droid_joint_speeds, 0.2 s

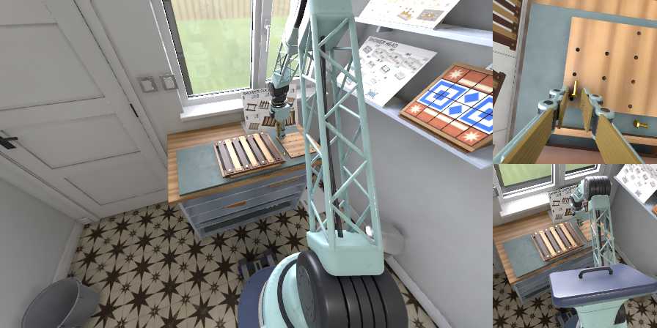R joints 17 50 92 -20 36 89, 840 -324 57, 0 -21 -98, -100 1 0, 25. Torso joints 160. Camera 55 185 749, 64 -21 -74, -32 -95 0

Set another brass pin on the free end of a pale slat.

[0.00, 0.00, 0.00, 0.00, 0.00, 0.00, 1.00, 0.000]
